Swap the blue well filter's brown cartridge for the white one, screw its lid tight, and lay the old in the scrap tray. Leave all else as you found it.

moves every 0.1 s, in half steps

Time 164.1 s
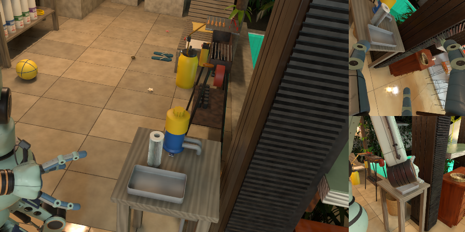C535 R451660396580532551560464429142t500418647i571541647m429541647e400566409

hold
R509492512500496510500
R525482531501488524500
R542470552500480536500
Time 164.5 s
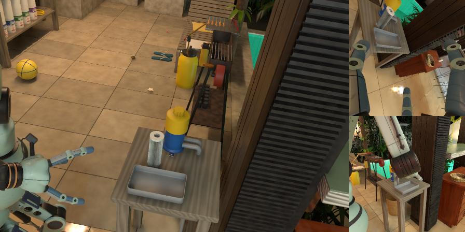C535 R455658401572541556568472432142t500418647i571541647m429541647e401563415

R553462564498476546500
R557458571494480550500
R557458575490486550500
R557458575486492543500
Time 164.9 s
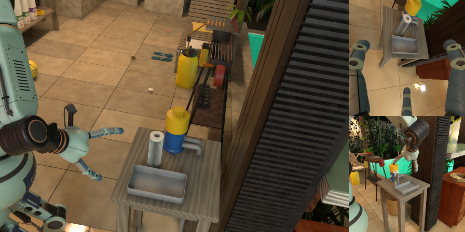C535 R465651415547564561582495443142t500418647i571541647m429541647e400558435

R557458575482498539500
R557458577482504535500
R555458576483510529500
R555460576481516523500
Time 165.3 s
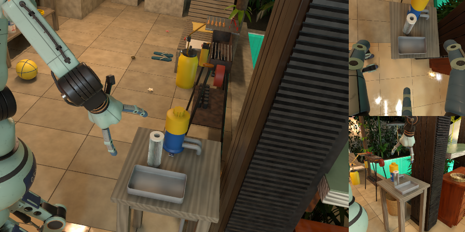C535 R478641433526584548579510440142t500418647i571541647m429541647e395556446

R553460576483520517500
R553460576485526513500
R553462576488530507500
R553462578490532504500
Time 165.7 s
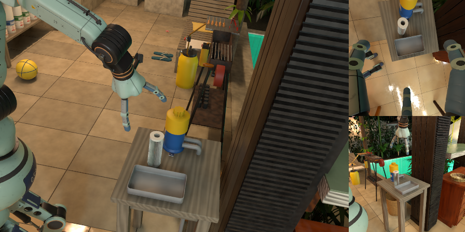C535 R490632450526591532565508424142t500418647i571541647m429541647e392555450

R553460578494536500500
R553462576498538496500
R553462576500540492500
R551464574504540490500
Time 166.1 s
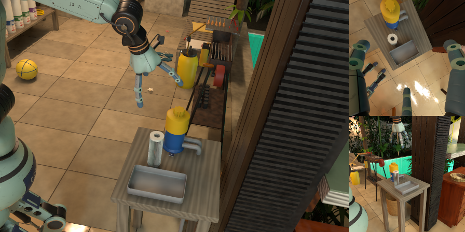C535 R502624466537591520540504409142t500418647i571541647m429541647e393555450

R551464574511540488500
R551464574515542487500
R551464574519542485500
R545468564519536485500
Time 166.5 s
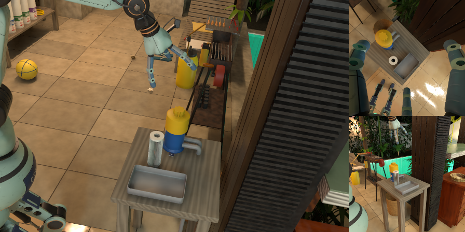C535 R513615483551585516511512401142t500418647i571541647m429541647e397556452

R534476550517528489500
R521486531510518492500
hold
R500500500502500498500
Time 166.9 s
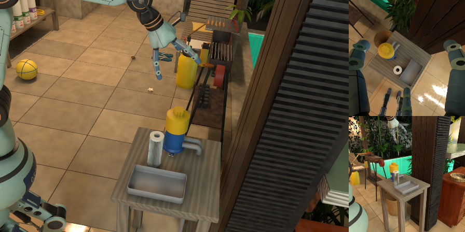C535 R517613488557581515501517402142t500418647i571541647m429541647e399557453

hold
R500502500
R504514508502504506500
R509534518505512516500
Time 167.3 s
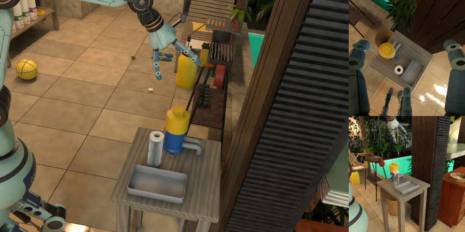C535 R518615489554583515498519402142t500418647i571541647m429541647e400557453

R515554533509520526500
R518568543509526532500
R520576547509530534500
R520578549507530532500
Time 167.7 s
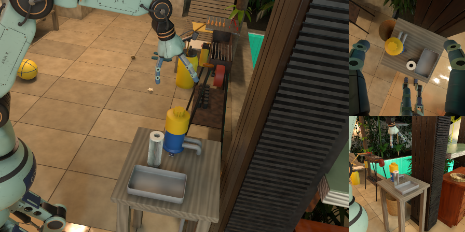C535 R521630499535593511473522406142t500418647i571541647m429541647e416563460

R520578549505532532500
R520578549503534530500
R520578549501534528500
R518580549499536526500
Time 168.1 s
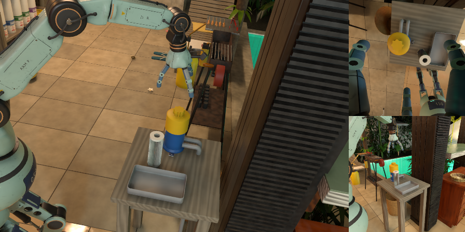C535 R525648509516599506446513417142t500418647i571541647m429541647e434577470

R518578549497536524500
R518578547497534520500
R516568541497530516500
R513552531497524512500
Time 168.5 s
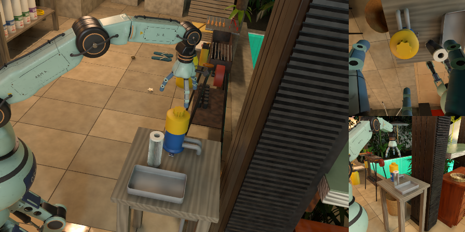C535 R528663519502600501426502433142t500418647i571541647m429541647e448597480

R507532518498514506500
R502514508500506502500
R500502502500502500500
hold
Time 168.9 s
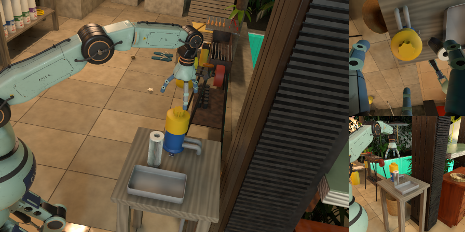C535 R528666520500600500422500437142t500418647i571541647m429541647e451603482

Rt500501500i499500500m501500500
R500514500t500512500i490494500m510494500
R502536500i490494500
R502552498t500511499i491495499m509495499
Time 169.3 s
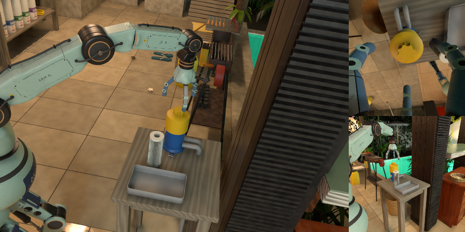C535 R529671520500600500422500437126t500429647i561535647m439535647e451604482

R502556498t500507499i491495499m509495499
R500550500t500506500i490494500m510494500
R500540500t500505500i489494500m510494500
R500532500t500505500i489494500m511494500
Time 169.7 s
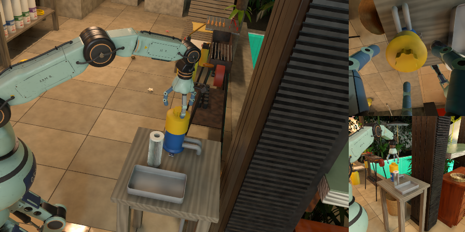C535 R529682520500600500422500437103t500437647i550529647m450529647e452605482

R500532500t500507500i490494500m510494500
R500524500t500508500i490494500m510494500
Rt500509500i490494500m510494500
Rt500509500i491495500m509495500
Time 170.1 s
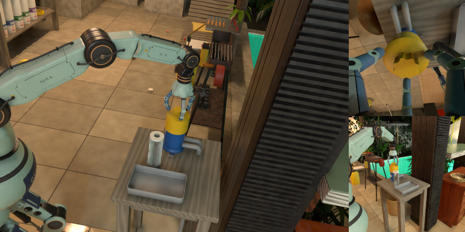C535 R529686520500600500422500437078t500447646i538522647m462522647e452607483

R500500500t500509500i495497500m505497500
Rt500510500i490494500m510494500
Rt500512500i490494500m510494500
Rt500512500i490494500m511494500
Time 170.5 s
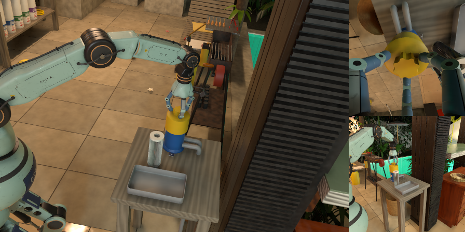C535 R529686520500600500422500437054t500460647i528516647m472516647e452606483

Rt500512500i489494500m511494500
Rt500512500i493496500m502499500
Rt500512500i500500499m499500499
Rt500506498i489494495m512494495
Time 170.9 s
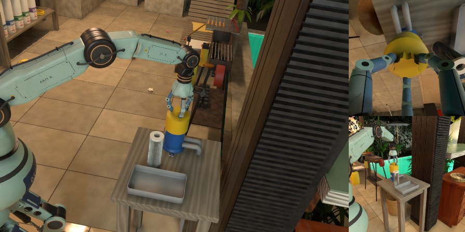C535 R529685520500600500422500437046t500468648i526515648m473516648e452606483

R500502500t500516493i475486487m527485487
Rt500525487i464479477m537478477
Rt500528486i463479475m538478475
Rm537479476
Rt500527487i463480476m537480476
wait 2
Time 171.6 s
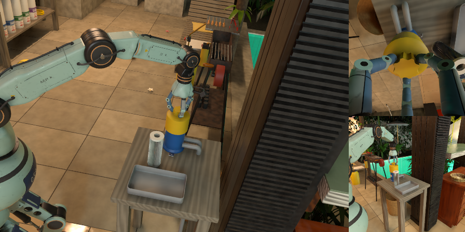C535 R529686520500600500423500437042t500470646i525514647m475514647e452607483

R500500500500480500500
R500500500500456500500
R500498500500430500500
R498498502500406500500i468477477m541485476
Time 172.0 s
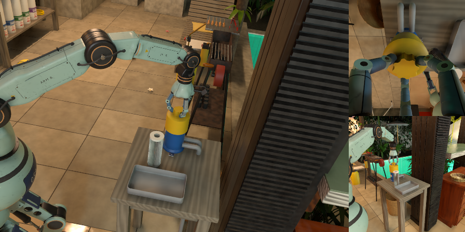C535 R529686520500600500445500416042t500469646i520516646m471511647e453607483

R498498502500394498500
R498498502500392498500
R498498500500392500500i466479477m541483475
R498498500500394500500
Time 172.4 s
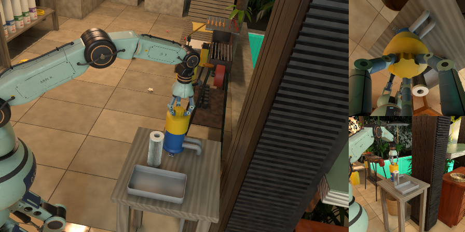C535 R529686520500600500522500402042t500469646i525513647m475514647e452607483

R498498500500394500500
R498498500500394500500i463480476m538482476
R498498500500394500500
R498498498500394500500
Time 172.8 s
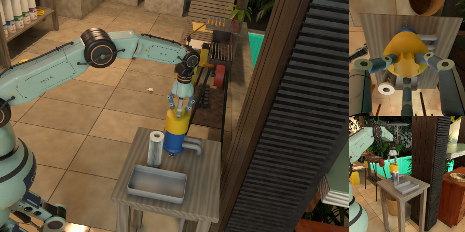C535 R529685520500600500586499449042t500470646i525513647m476515647e452606483

R498498498500394500500
R498498498500394502500
R500498498500394502500i462481476
R500498498500394500500
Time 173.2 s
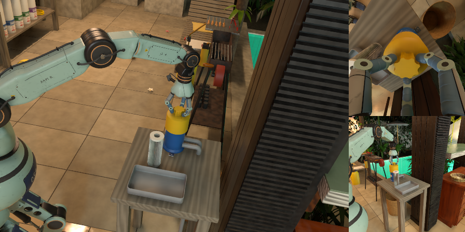C535 R529685521500600500599500517042t500470646i525513647m476515647e452607483

R498498498500394500500
R498498498500396500500
R500498498498394500500
R500498498498394500500
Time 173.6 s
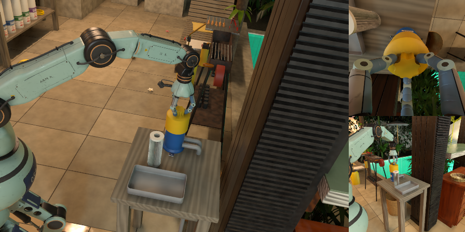C535 R529685521500600500546500589042t500470646i525514647m476515647e452606483

R500498498500396500500
R500498496500394500500
R500496498498394500500i462482476m537481477
R500496498498396500500
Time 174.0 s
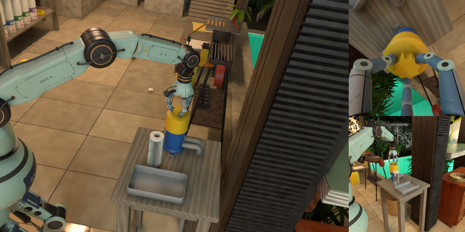C535 R529685521500600500468500595042t500470646i525514647m475515647e452607483

R500496498500396498500
R500494498500392498500
R500494498498394498500
R500494498498396498500i462481475m539482476
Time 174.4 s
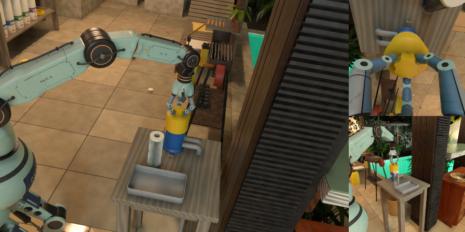C535 R529685520500600500410500543042t500470646i524515647m475515647e452606483

R500492498500394498500
R500492498500400500500
R500492500500440498500
R500492500500478498500
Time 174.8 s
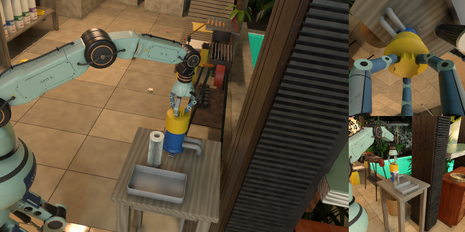C535 R529685520499600500402499478042t500470646i524515647m475515647e452606483

hold
hold
R500496498500502498500t500520492i470485483m531485484
R500498498500504498500t500507498i489495496m512495496
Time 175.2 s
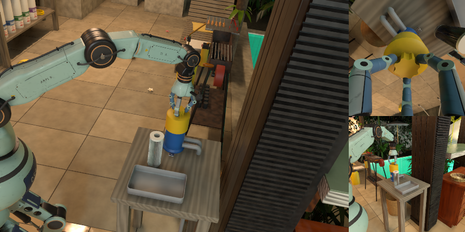C535 R529685520500600500403500477042t500470646i524515647m475515647e452606483

R500498500500504500500t500499500i501500500m499500500
R500500500500512500500t500497500i502502500m497501500
R500500498500550498500t500495500i503503500m496502500
R500502500500590500500t500488500i511507499m489506499
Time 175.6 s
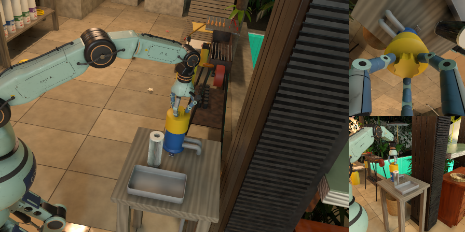C535 R529685520500600500400500495049t500467646i527516647m472517647e452606482

R500502500500606500500t500492500m489506499
R500502500500608500500t500496500i507503499m494503499
R498500500500608500500m499500500
R498500500500610502500i500499500
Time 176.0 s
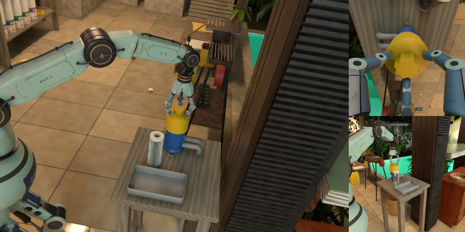C535 R529685520500600500428500569068t500459646i536521646m463521647e452606483

R500500500500608502500
R502502500500608500500m501500500
R500500500500610500500
R500500500500608500500
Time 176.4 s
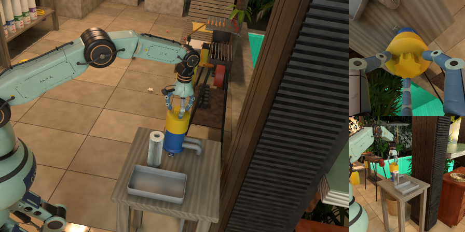C535 R529685520500600500503500600067t500459646i536520646m464521647e452606483

R500500500500608500500
R500500500500608500500
R500500500502608500500
R500500500502608500500
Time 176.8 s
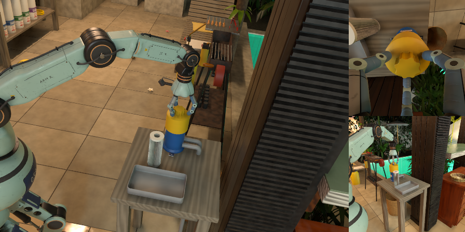C535 R529685520500600500575500566067t500459646i536520646m464521647e452606483

R500500500500608502500
R500500500500608502500
R500500500500608500500
R500498500500606500500
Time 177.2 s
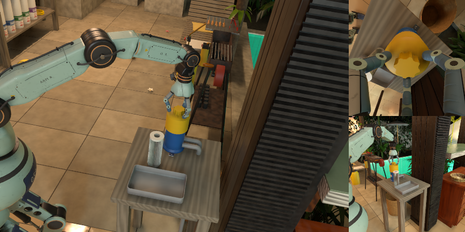C535 R529685520500600500600500499067t500459646i536520646m464521647e452606483

R500500500500606500500
R500502500500608500500
R500500500500608500500
R500498500500608500500
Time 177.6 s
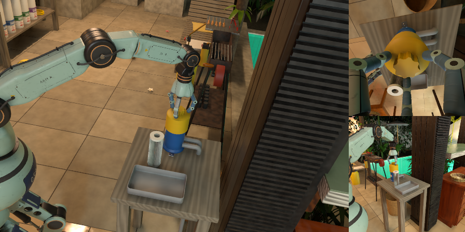C535 R529685520500600500567500426067t500459646i536520646m464521647e452607483

R500500500500608500500
R500500500500608500500
R500500500500608500500
R500500500500608500500t500504501i496498501m504497500
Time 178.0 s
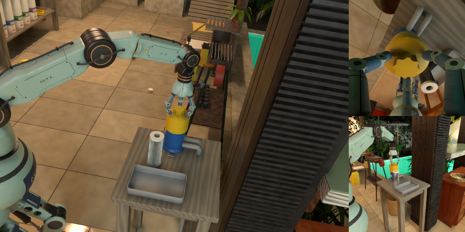C535 R529685520500600500480500402067t500459646i536520646m464521647e452606483

R500500500500606500500i496498501
R500500500500598500500t500509500i491495500m509495500
R500500500500562500500t500513500i489494500m511494500
Rt500513500i488494500m511494500
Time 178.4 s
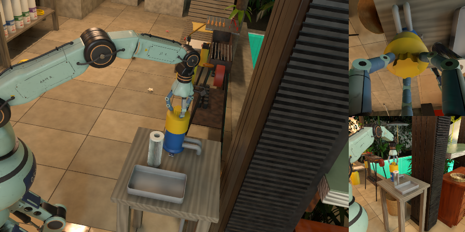C535 R529685520500600500423500436049t500468647i528516647m472516647e452606483

R500500500500498500500t500506500i489494500
R500500500500486500500t500506497i492496496m508494496
R500502500500450500500t500518492i479487488m522486488
R500502500500412500500t500528486i468481478m534481478
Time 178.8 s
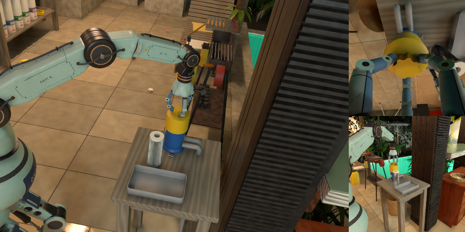C535 R529685520500600500429500430044t500470647i525515648m473515647e452606483

R500500500500394500500t500530485i467479477m536480477
R498498500500392500500
R498498500500390500500
R498498500500394498500
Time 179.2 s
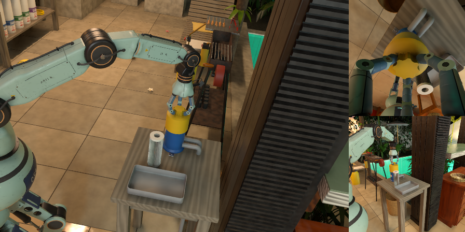C535 R529685520500600500511500401042t500471646i524514646m474515646e453607483

R498498498500394498500
R498498498498392500500
R498498498498392500500
R498498498500390500500
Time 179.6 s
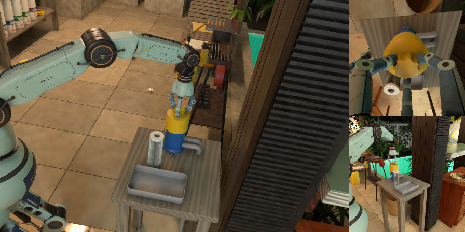C535 R529685521500600500580500440042t500471646i525514646m475515646e452607483

R498498496500390500500
R498498496500392500500
R500498496500392500500
R500498496500392500500
